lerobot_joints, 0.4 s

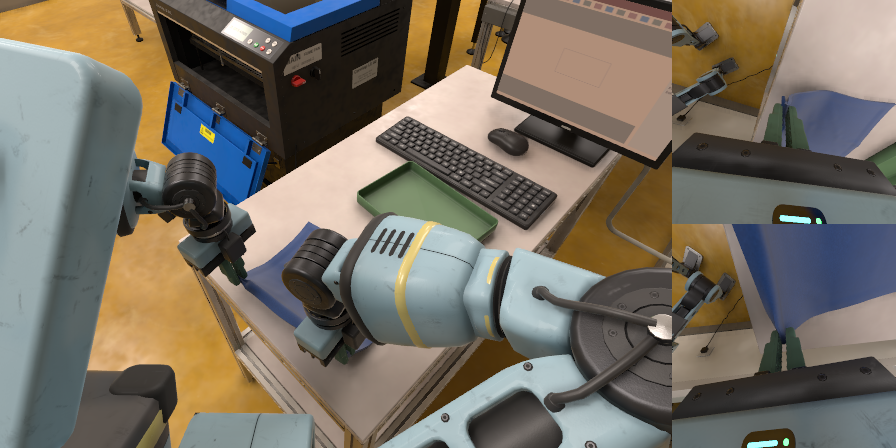R joints 7 122 24 140 102 -72 8, 349 -325 74, -4 -14 -99, 81 -59 5, 8. L joints 138 -7 -103 74 -69 74 -49, 487 -136 73, -4 -13 -99, 80 -59 4, 7. Torso joints 279. Camera 90 -320 663, 66 1 -75, 1 -100 -1
{"right_j1.pos": 7.2, "right_j2.pos": 122.3, "right_j3.pos": 24.2, "right_j4.pos": 139.8, "right_j5.pos": 102.0, "right_j6.pos": -72.2, "right_j7.pos": 8.2, "right_grip.pos": 7, "left_j1.pos": 138.3, "left_j2.pos": -7.0, "left_j3.pos": -102.7, "left_j4.pos": 73.9, "left_j5.pos": -69.1, "left_j6.pos": 73.7, "left_j7.pos": -49.4, "left_grip.pos": 6, "t1.pos": 278.5}

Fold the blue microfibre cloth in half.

{"right_j1.pos": 13.9, "right_j2.pos": 122.3, "right_j3.pos": 26.9, "right_j4.pos": 140.4, "right_j5.pos": 110.0, "right_j6.pos": -77.1, "right_j7.pos": 6.7, "right_grip.pos": 6, "left_j1.pos": 142.1, "left_j2.pos": -5.1, "left_j3.pos": -99.5, "left_j4.pos": 76.7, "left_j5.pos": -66.8, "left_j6.pos": 77.1, "left_j7.pos": -47.9, "left_grip.pos": 6, "t1.pos": 278.5}
